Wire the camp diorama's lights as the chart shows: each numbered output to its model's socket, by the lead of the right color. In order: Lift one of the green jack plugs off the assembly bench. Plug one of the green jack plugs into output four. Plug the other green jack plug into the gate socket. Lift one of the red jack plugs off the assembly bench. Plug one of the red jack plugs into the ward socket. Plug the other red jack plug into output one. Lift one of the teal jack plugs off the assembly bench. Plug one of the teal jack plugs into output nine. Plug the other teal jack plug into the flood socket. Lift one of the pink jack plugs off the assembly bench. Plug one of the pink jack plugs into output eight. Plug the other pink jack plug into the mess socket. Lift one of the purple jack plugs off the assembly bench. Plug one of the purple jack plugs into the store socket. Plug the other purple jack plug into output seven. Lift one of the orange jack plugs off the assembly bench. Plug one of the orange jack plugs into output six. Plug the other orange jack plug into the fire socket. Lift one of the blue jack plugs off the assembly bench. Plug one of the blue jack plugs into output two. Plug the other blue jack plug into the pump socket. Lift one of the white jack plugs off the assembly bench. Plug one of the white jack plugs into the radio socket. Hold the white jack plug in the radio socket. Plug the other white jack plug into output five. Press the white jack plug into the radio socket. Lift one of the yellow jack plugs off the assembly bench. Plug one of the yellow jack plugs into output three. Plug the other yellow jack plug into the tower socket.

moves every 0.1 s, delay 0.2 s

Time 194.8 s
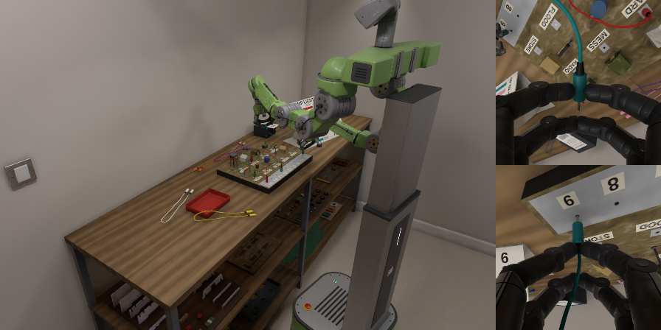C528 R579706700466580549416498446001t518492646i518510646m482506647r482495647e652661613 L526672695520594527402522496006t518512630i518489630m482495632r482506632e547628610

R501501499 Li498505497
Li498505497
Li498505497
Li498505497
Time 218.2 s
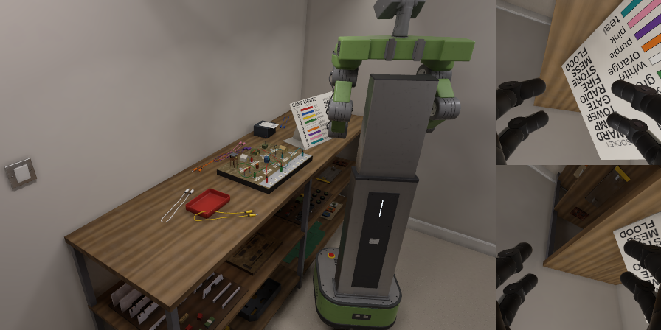C528 R702674752495582557400500491090t519447647i518553646m482553647r482447647e712652645 L642674757515582555403500525060t519538639i518462639m482462639r482538638e616664660

L473472524504480490500t500499499i500501499
L472474521504480489500m500500499
L470476518503480489500
L469476516503481490500
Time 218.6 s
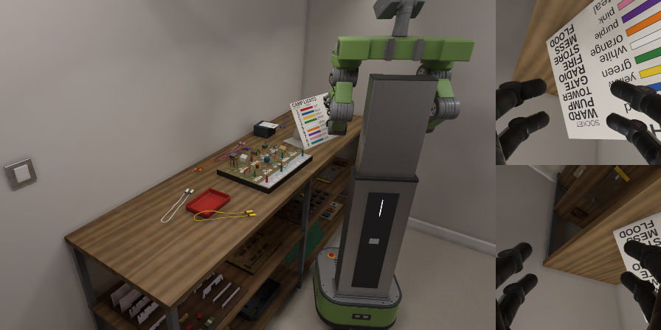C528 R702674752495582557400500491090t519447647i518553646m482553647r482447647e712652645 L633665765511578562401511503058t519537638i518463638m482463638r482537637e616662665

L467478514504481490500
L466481512504480490500
L465483511503480489500
L465485509502481489500
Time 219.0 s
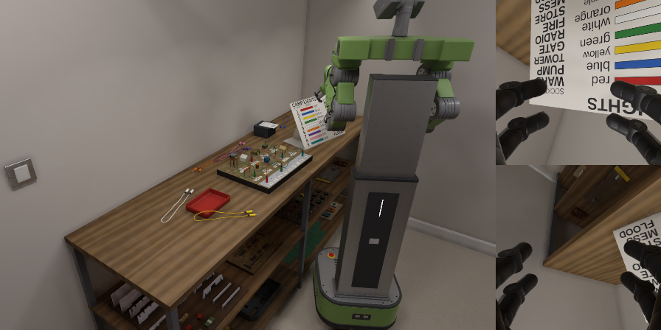C528 R702674752495582557400500491090t519447647i518553646m482553647r482447647e712652645 L619655773504574567407528476058t519537638i518463638m482463637r482537637e615659671

L464486507503481489500
L462487505503481489500
L461488504502481489500
L461491502502481488500
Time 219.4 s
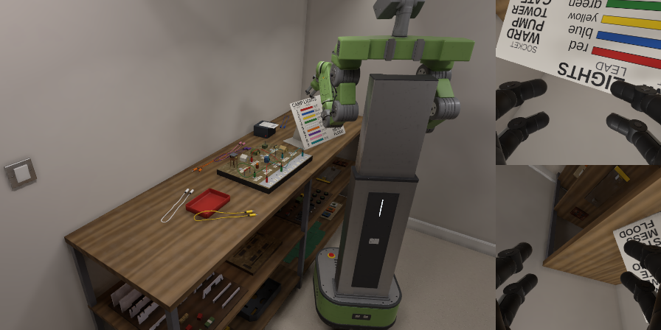C528 R702674752495582557400500491090t519447647i518553646m482553647r482447647e712652645 L603649777497571570424544453058t519537638i518463638m482463637r482537637e612656675

L460493501502481488500
L460495500501481488500
L460496499501481488500e488495507
L459497497501482488500e487496507
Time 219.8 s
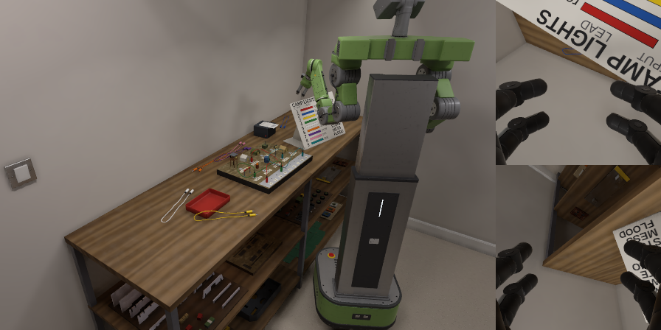C528 R702674752495582557400500491090t519447647i518553646m482553647r482447647e712652645 L586646778490571570449557436058t519537638i518463638m482463637r482537637e608653678

L459499496501482488500e486497506
L459501495501482488500
L459502493500482487500
L459503492500482487500
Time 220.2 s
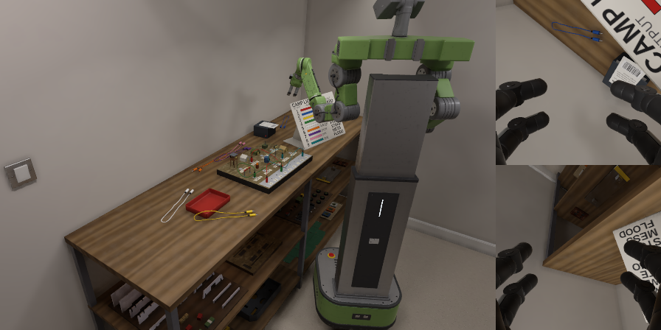C528 R702674752495582557400500491090t519447647i518553646m482553647r482447647e712652645 L568646777485572568480565426058t519537638i518463638m482463637r482537637e602650681

L458505491500482487500
L459506491500482487500
L459507489500482486500
L458509488499483486500
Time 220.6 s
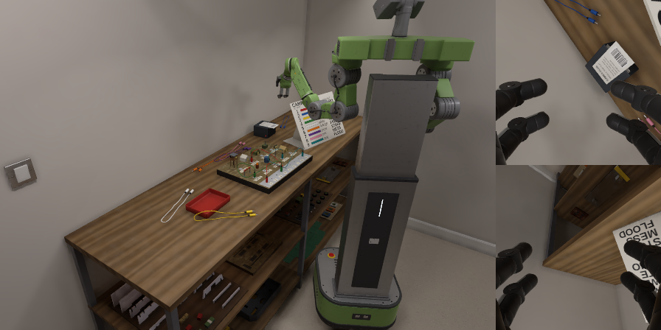C528 R702674752495582557400500491090t519447647i518553646m482553647r482447647e712652645 L549648774483576563513565425058t519537638i518463638m482463637r482537637e595647683

L458510486499483486500
L460510485499484485500
L461511483499484485500
L462511482499484485500
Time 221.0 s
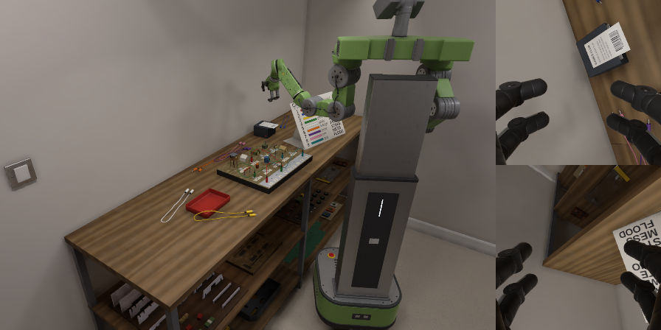C528 R702674752495582557400500491090t519447647i518553646m482553647r482447647e712652645 L531652769485580558545558432058t519537638i518463638m482463637r482537637e587642684

L463510481498485484500
L465509480498486484500
L466510479498486484500
L468510478498486483500
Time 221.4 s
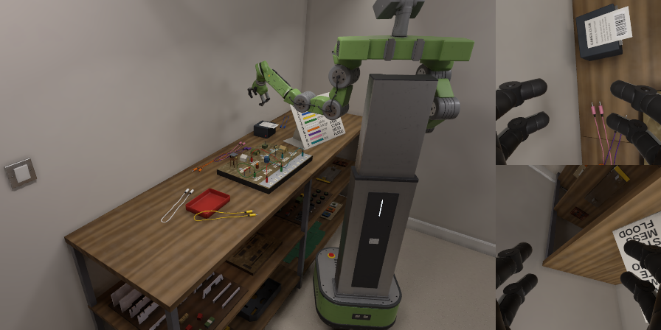C528 R702674752495582557400500491090t519447647i518553646m482553647r482447647e712652645 L514658762493584553572541444058t519537638i518463638m482463637r482537637e576636684

L470508477499486483500
L472507477499487483500
L475506477499488482500
L479504478499489483500
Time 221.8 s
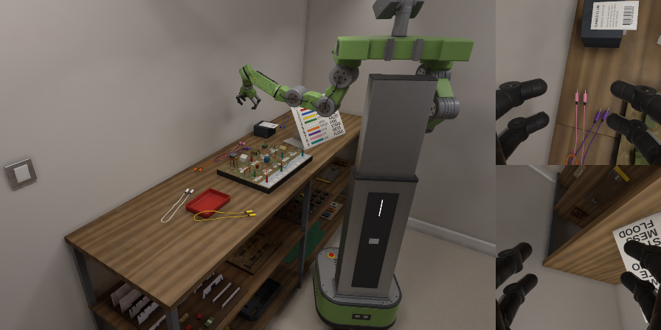C528 R702674752495582557400500491090t519447647i518553646m482553647r482447647e712652645 L501662752505586551590519460058t519537638i518463638m482463637r482537637e564629683

L488502485499493490500
hold
hold
hold
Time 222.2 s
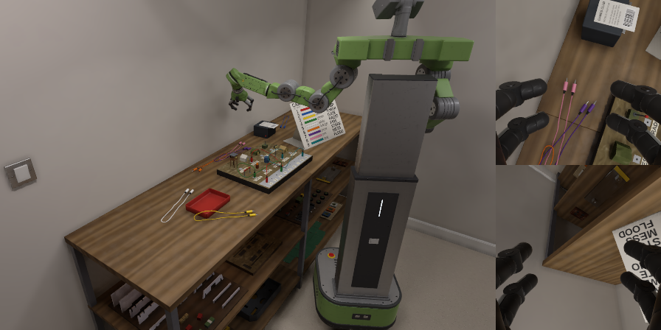C528 R702674752495582557400500491090t519447647i518553646m482553647r482447647e712652645 L493665745516585551596499472058t519537638i518463638m482463637r482537637e554620681

L502498499500500500500
L501499498
R500502499e500503501 L500502498e499507500
R500507499e500508501 L500507499e499512500
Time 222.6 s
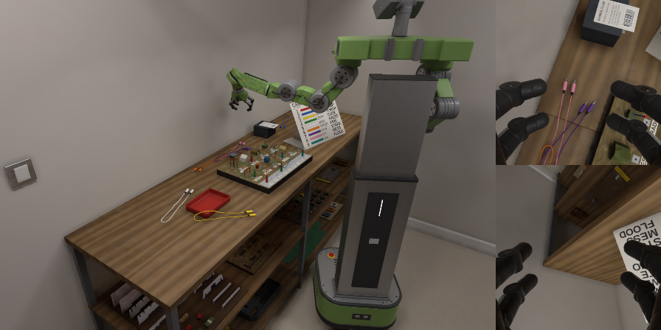C528 R702674752495582557400500491090t519447647i518553646m482553647r482447647e712652645 L494664745515585551596499472058t519537638i518463638m482463637r482537637e554620681

R501513499e500514500 L501513499e499515500
R501518499e500519500 L501516499e500518500
R502524499e500524500 L502522499e500523500
R501527499e500525499 L501526499e500526500
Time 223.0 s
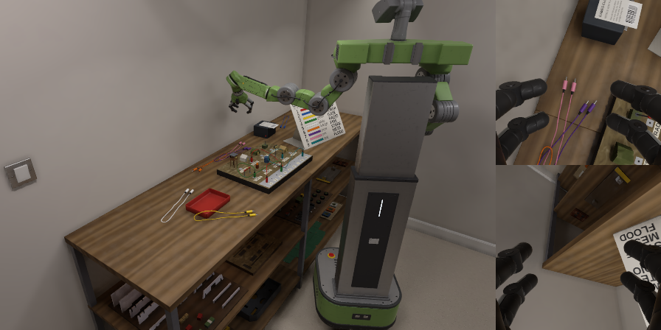C528 R702679752495582557400500491090t519447647i518553646m482553647r482447647e712655645 L493669745515585551596499472058t519537638i518463638m482463637r482537637e554625681

R501528499e500525499 L501528499e500527500
R501525498e500524499 L501524499e500524500
R501523498e500523500 L501523498e500523500
R501522499e500523500 L501521498e500522500
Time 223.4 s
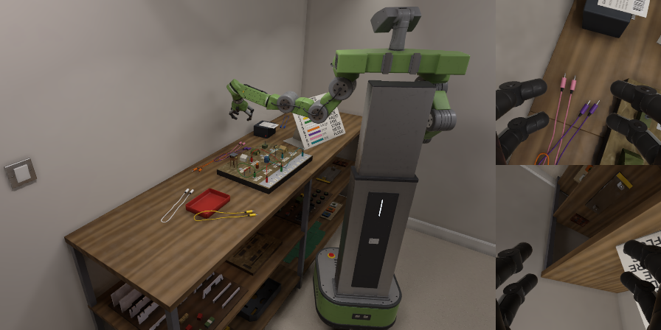C528 R702691752495582557400500491090t519447647i518553646m482553647r482447647e712666645 L494681745515585551596499472058t519537638i518463638m482463637r482537637e554636681

R501522499e500523501 L501521499e500522500
R501521499e500522501 L501520499e500522500
R501520499e500521501 L501521499e500522500
R501520499e500521501 L501520499e500522500
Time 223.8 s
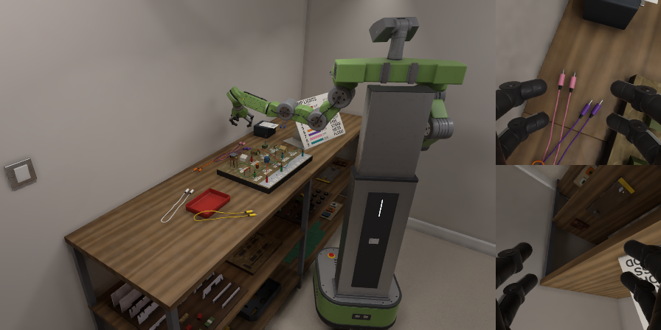C528 R702699752495582557400500491090t519447647i518553646m482553647r482447647e712676645 L493689745515585551596499472058t519537638i518463638m482463637r482537637e554645681

R501522499e500522500 L501521499e500522500
R501522499e500522500 L501521499e500522500
R501521499e500522501 L501521499e500522500
R501521499e500522501 L501520499e500522500
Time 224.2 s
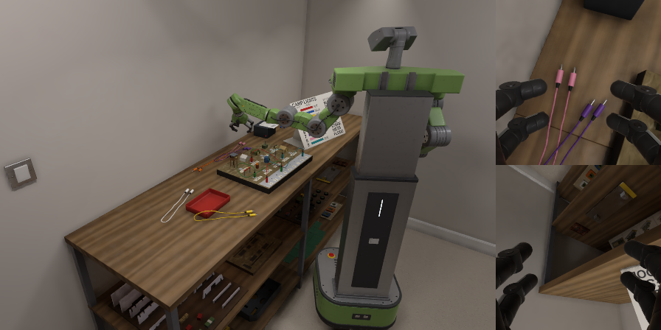C528 R702710752495582557400500491090t519447647i518553646m482553647r482447647e712685645 L493700745515585551596499472058t519537638i518463638m482463637r482537637e554655681

R500521499e500522500 L501520499e500521500
R500520499e500521501 L501519499e500520500
R501515499e500519502 L501515499e500518500
R501510499e500514502 L501509499e500513500
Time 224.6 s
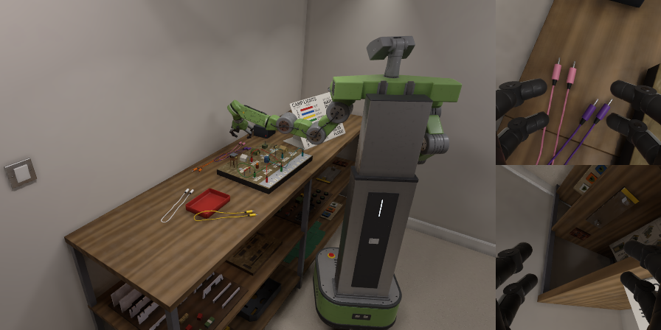C528 R702719752495582557400500491090t519447647i518553646m482553647r482447647e712695645 L494709745515585551596499472058t519537638i518463638m482463637r482537637e554664681

hold
hold
hold
hold
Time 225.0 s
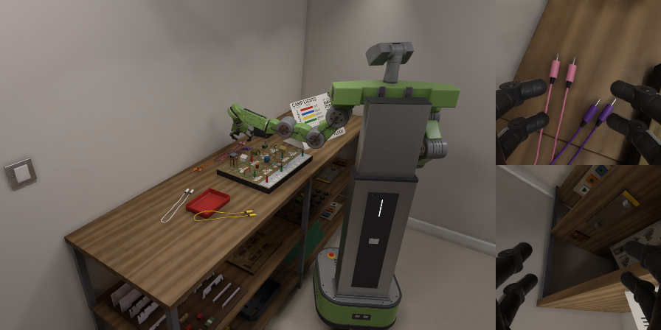C528 R702723752495582557400500491090t519447647i518553646m482553647r482447647e712701645 L493713745515585551596499472058t519537638i518463638m482463637r482537637e554670681

hold
L509507514500503500500
L518515529501505500500
L520519533501505501500
L516518528500504501500
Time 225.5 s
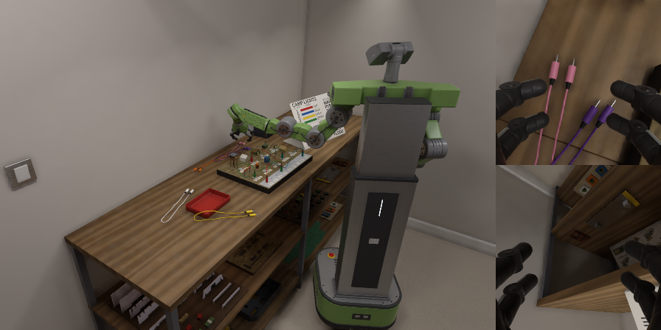C528 R702723752495582557400500491090t519447647i518553646m482553647r482447647e712700645 L495714748516585550596499470058t519537638i518463638m482463637r482537637e554670683

L510515516500503500500
L503512505
L495509501
L490505504
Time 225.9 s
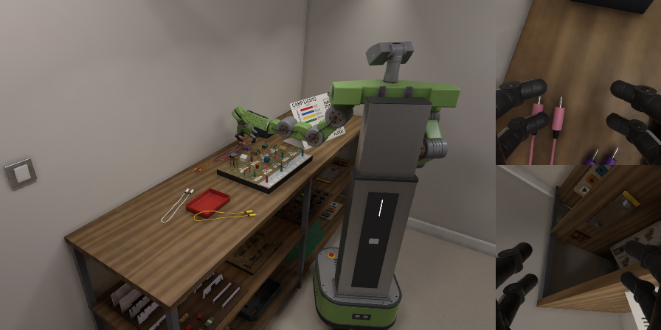C528 R702723752495582557400500491090t519447647i518553646m482553647r482447647e712700645 L501722760519585549593499464058t519537638i518463638m482463637r482537637e555673689

L486502507
L485500508
L490499504
L497499500
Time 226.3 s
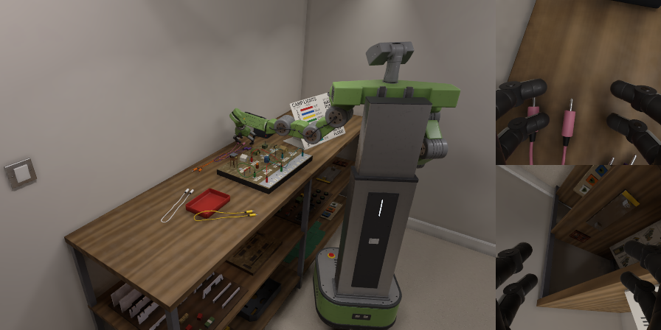C528 R702723752495582557400500491090t519447647i518553646m482553647r482447647e712700645 L497725762520585549593499464058t519537638i518463638m482463637r482537637e551670691

hold
hold
hold
hold
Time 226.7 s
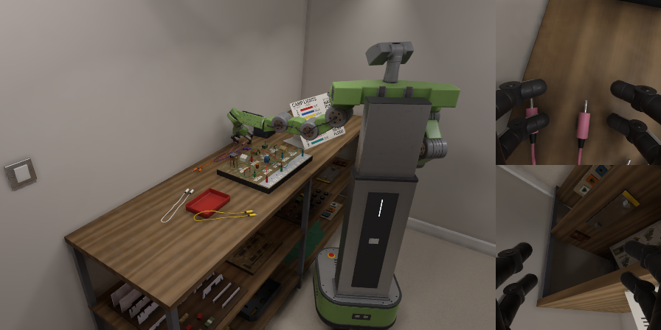C528 R702723752495582557400500491090t519447647i518553646m482553647r482447647e712700645 L494725763520585549593499464058t519537638i518463638m482463637r482537637e549668692

hold
L502498499
hold
hold
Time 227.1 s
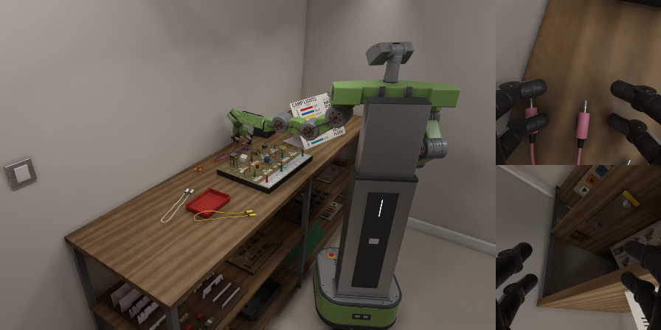C528 R702723752495582557400500491090t519447647i518553646m482553647r482447647e712700645 L494725763519585550593500464058t519537638i518463638m482463637r482537637e549668692

hold
hold
hold
L503500499t500496495i500505493m500506494r500495493
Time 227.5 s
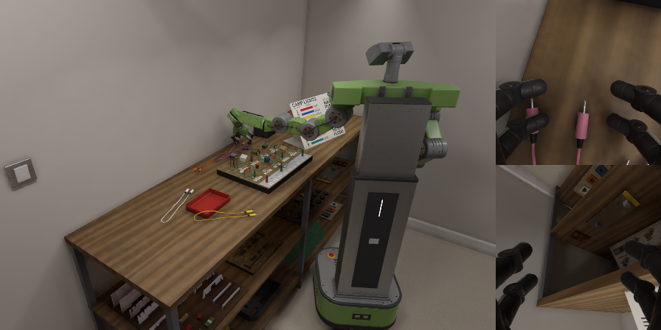C528 R702723752495582557400500491090t519447647i518553646m482553647r482447647e712700645 L495725763519585550593500464058t519537638i518463638m482463637r482537637e549668692

L504502499t500489493i500511493m500511494r500489493
L504505499i500511495m500512495r500488495
L504506499t500493497i500510498m500510498r500490498
L503506500t500497499i500506499
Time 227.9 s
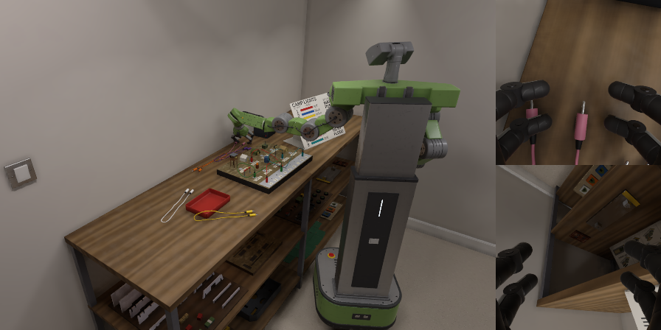C528 R702723752495582557400500491090t519447647i518553646m482553647r482447647e712700645 L495726763519585550593500464048t519532634i518468633m482469633r482532632e550669692

L502508499t500498500i500506500m500505500r500494500
L502508499t500497500m500504500r500496500
Li500501500m500499500r500499500
Lt500496499i500503498m500503499r500497498
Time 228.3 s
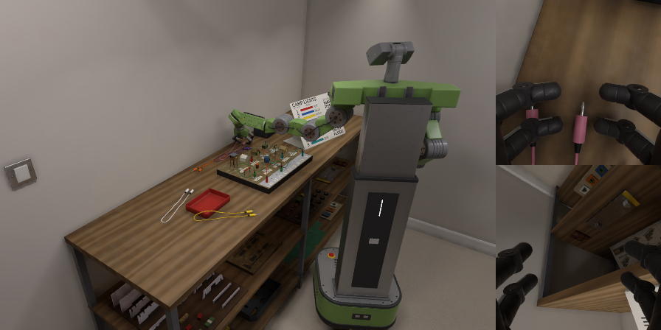C528 R702723752495582557400500491090t519447647i518553646m482553647r482447647e712700645 L496727763518585550593501464031t519525631i518478631m482478630r482522631e550670692

Lt500493497i500507496m500507497r500493496
Lt500491496i500512494m500512496r500488494
Lt500492497m500511496
Lt500495499i500507498m500507499r500493498
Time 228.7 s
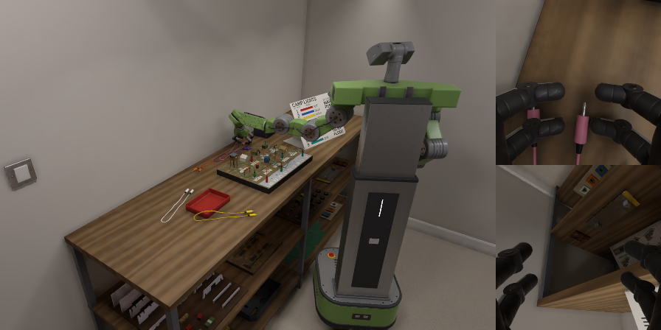C528 R702723752495582557400500491090t519447647i518553646m482553647r482447647e712700645 L495727763517585550593502464025t519522630i518481630m482480629r482519630e550670692

Lt500504504i500496505m500494505r500505505
Lt500500504i500499506m500495505
Lt500498503i500500504
Lt500494500i500503501
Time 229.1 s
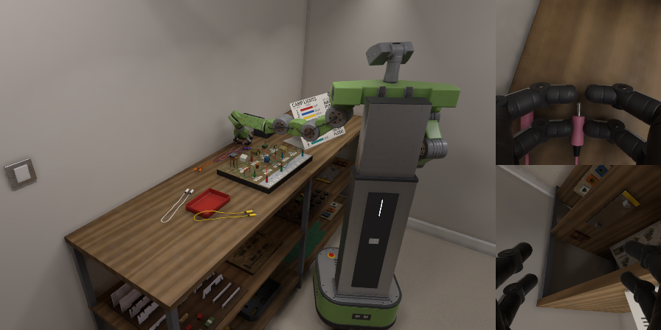C528 R702723752495582557400500491090t519447647i518553646m482553647r482447647e712700645 L496729763519585550593500464007t519513628i518491626m482488627r482512627e550670692

Lt500494500i500505500r500503502
Lt500495500i500505500
Lt500496500i500505500
Lt500496500
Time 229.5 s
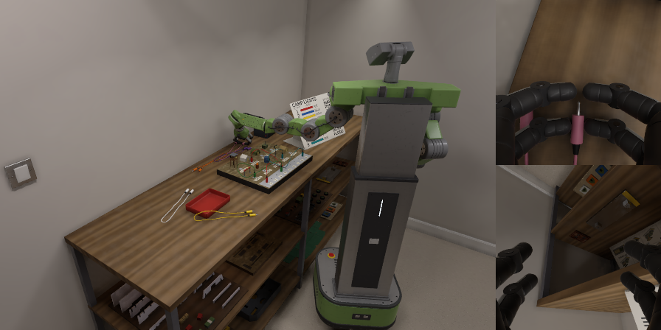C528 R702723752495582557400500491090t519447647i518553646m482553647r482447647e712700645 L496728763519585550593500464003t519510630i518491630m482486629r482514629e550670692

Lt500500499i500502499m500499501r500501501
Lt500498498i500506497m500504500r500496500
Lt500495495i500510493m500508497r500492497
Lt500492494i500513491m500511495r500489495
Lt500492495i500512492
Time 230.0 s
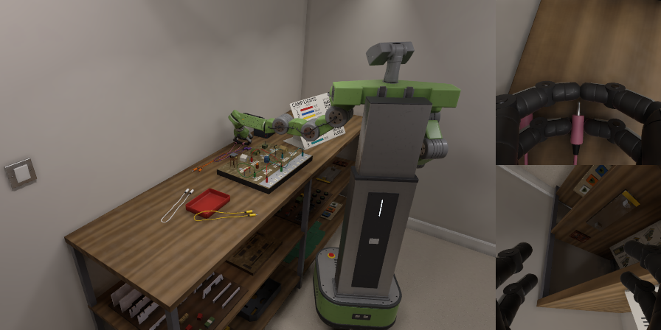C528 R702723752495582557400500491090t519447647i518553646m482553647r482447647e712700645 L496728763519585550593500464000t519507630i518495631m482487629r482513629e550670692

Lt500493496
hold
hold
L502497499
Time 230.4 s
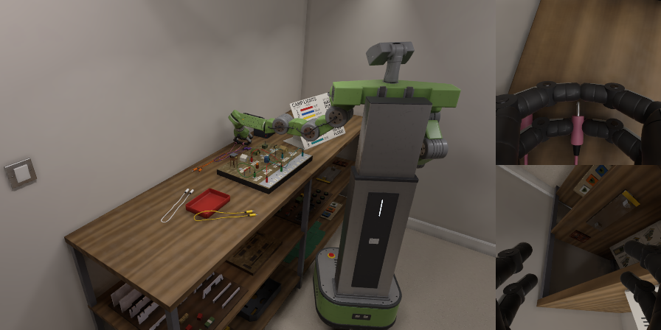C528 R702723752495582557400500491090t519447647i518553646m482553647r482447647e712700645 L496729763519585550593500464000t519507630i518496630m482488628r482511628e550670692

L502492499
L501488500
L501487499
hold
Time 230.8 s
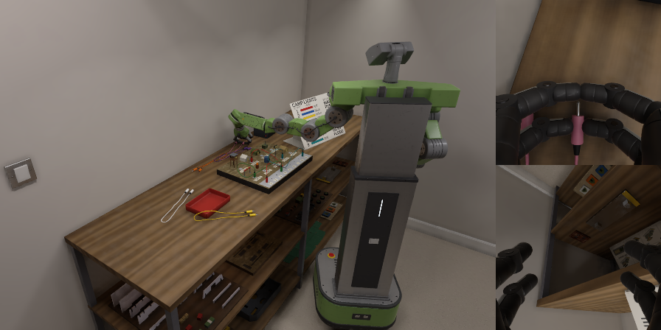C528 R702723752495582557400500491090t519447647i518553646m482553647r482447647e712700645 L496727763519585549593500464000t519507630i518496630m482488628r482511629e550670692

L501496498
hold
hold
hold
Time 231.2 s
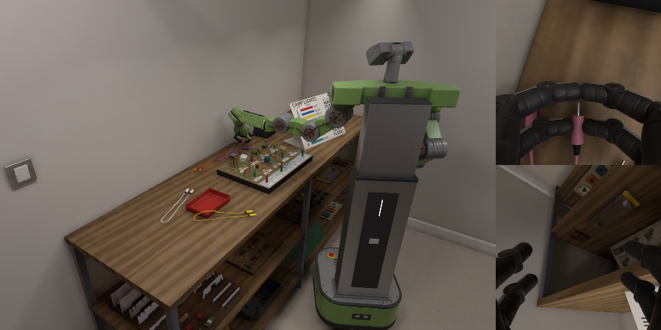C528 R702723752495582557400500491090t519447647i518553646m482553647r482447647e712700645 L496724763519585550593500464000t519507630i518496630m482488628r482511629e550668692

R501497499 L501496499
R501492499e500493501 L501490499e500496500
R501486499e500486500 L501485499e500489500
R501481499e500481501 L501480499e500482500
R501476499e500479502 L502476498e500479500
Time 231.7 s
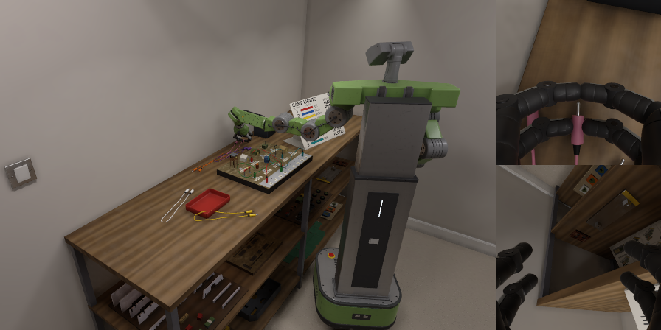C528 R702722752495582557400500491090t519447647i518553646m482553647r482447647e712699645 L496723763519585550593500464000t519507630i518496630m482488628r482511629e550668692

R501474499e500477502 L502473499e500476500
R501475499e500477501 L501474499e500476500
R501478499e500478501 L501476499e500477500
R501479499e500479500 L501478499e500478500
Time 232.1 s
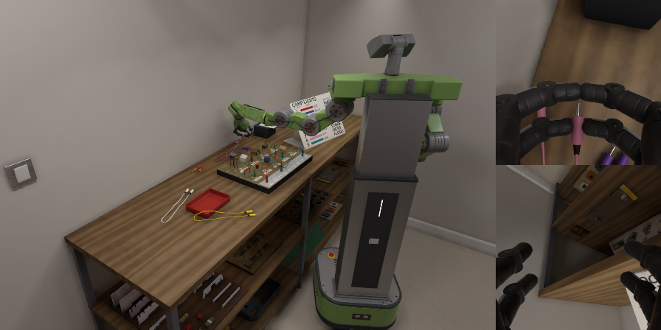C528 R702712752495582557400500491090t519447647i518553646m482553647r482447647e712690645 L496713763519585550593500464000t519507630i518496630m482488628r482511629e550659692

R501478499e500479500 L501478499e500478500
R501478499e500479500 L501478499e500479500
R501480499e500480500 L501479499e500479500
R501480498e500480500 L501478499e500479500
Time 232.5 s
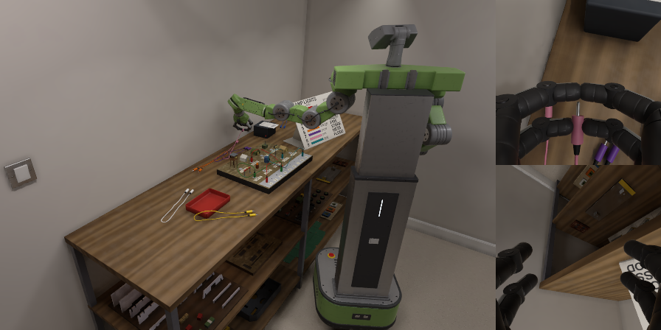C528 R702702752495582557400500491090t519447647i518553646m482553647r482447647e712681645 L496704763519585550593500464000t519507630i518496630m482488628r482511629e550649692

R501480498e500480500 L502479498e500480500
R501479499e500479501 L502478498e500479500
R501478499e500479501 L501477499e500478500
R501478499e500479501 L501477499e500478500
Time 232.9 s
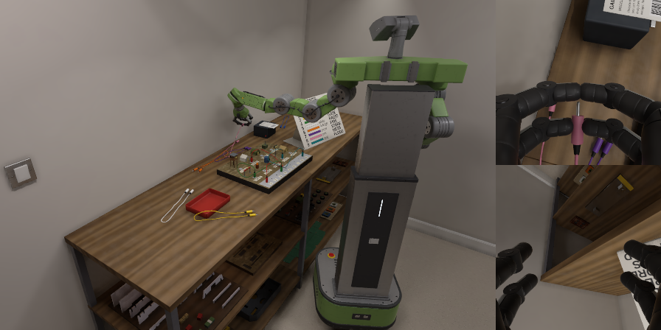C528 R702693752495582557400500491090t519447647i518553646m482553647r482447647e712672645 L496695763519585550593500464000t519507630i518496630m482488628r482511629e550641692

R501479499e500479501 L501478499e500479500
R501479499e500479501 L501479499e500479500
R501480499e500480500 L501479499e500479500
R501481499e500481500 L502479498e500480500
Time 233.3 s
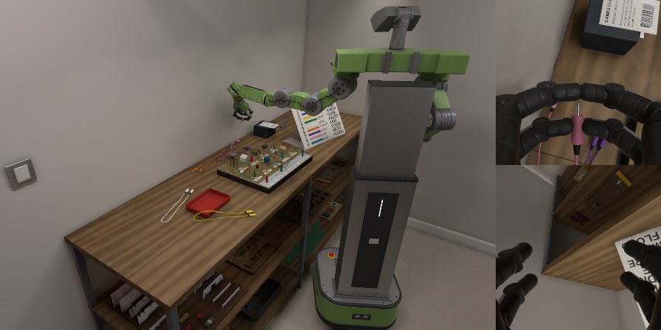C528 R702684752495582557400500491090t519447647i518553646m482553647r482447647e712663645 L496686763519585550593500464000t519507630i518496630m482488628r482511629e550632692

R501482498e500481500 L502480498e500481500
R501485498e500482499 L501485499e500483500
R501491499e500488499 L501491499e500488500
Le500493500
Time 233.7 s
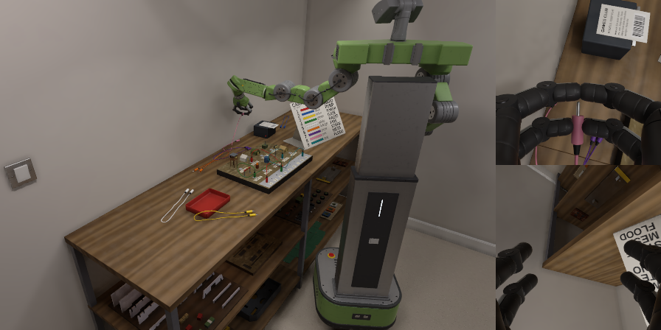C528 R702676752495582557400500491090t519447647i518553646m482553647r482447647e712654645 L496677763519585550593500464000t519507630i518496630m482488628r482511629e550623692

hold
hold
hold
hold
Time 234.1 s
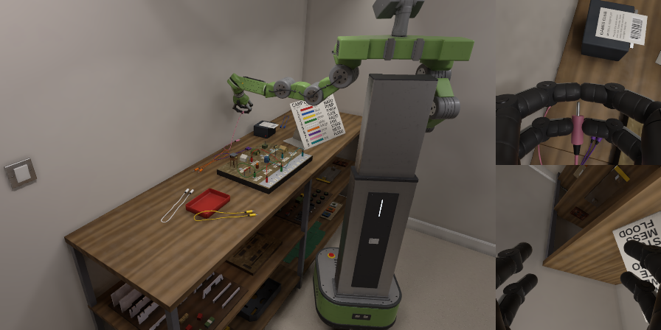C528 R702674752495582557400500491090t519447647i518553646m482553647r482447647e712651645 L496675763520585550593500464000t519507630i518496630m482488628r482511629e550620692

hold
L501493498
L501488499
L502481499
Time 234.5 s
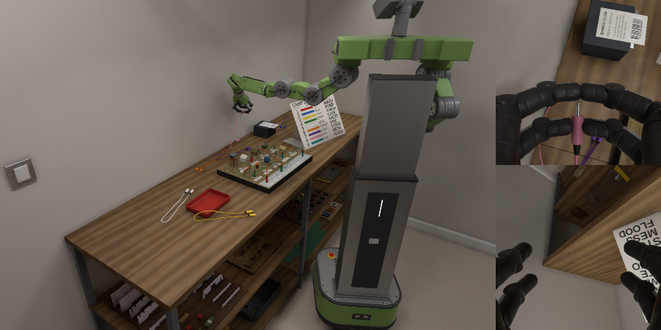C528 R702674752495582557400500491090t519447647i518553646m482553647r482447647e712651645 L496675763519585550593500464000t519507630i518496630m482488628r482511629e550620692

Re500499501 L502478496e500497499
L496486482500501501500e498504492
Re500499501 L490499467500503502500e495509485
L486508457501505502500e494509480
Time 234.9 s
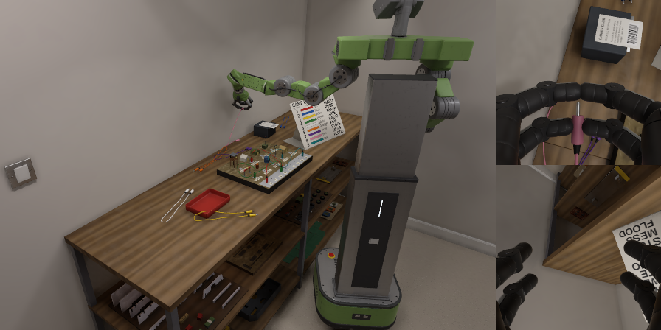C528 R702674752495582557400500491090t519447647i518553646m482553647r482447647e712651645 L496669763519585550593500464000t519507630i518496630m482488628r482511629e550618692

Re500498501 L484512454503506502500e493511477
L482503453507506504500
R501499499 L481489456512506506500
L481472466514506507500
